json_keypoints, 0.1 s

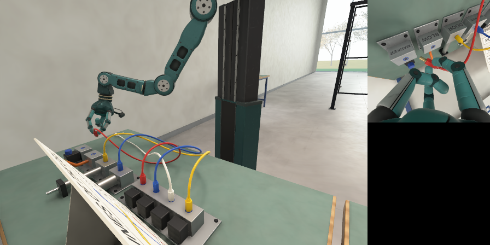R 552 -122 121, 40 58 -71, 12 73 67, 21, tips 0 29 104, 15 8 152, -9 5 151. Base. Camera 540 733 387, -41 -86 -30, -89 44 -4
{"arm": {"points": [503.5, -191.5, 205.8, 549.3, -136.5, 107.4, 554.1, -106.7, 134.7], "thumb": [0.0, 29.0, 104.1], "index": [14.6, 8.4, 152.3], "middle": [-8.7, 5.0, 151.4]}, "base": [0.0, 0.0, 0.000]}

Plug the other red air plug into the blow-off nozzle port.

{"arm": {"points": [508.1, -168.6, 182.9, 561.9, -93.5, 105.3, 565.9, -79.0, 126.4], "thumb": [0.0, 29.0, 104.7], "index": [6.2, 3.5, 148.8], "middle": [2.8, -1.9, 143.8]}, "base": [-0.1, 0.0, 0.000]}
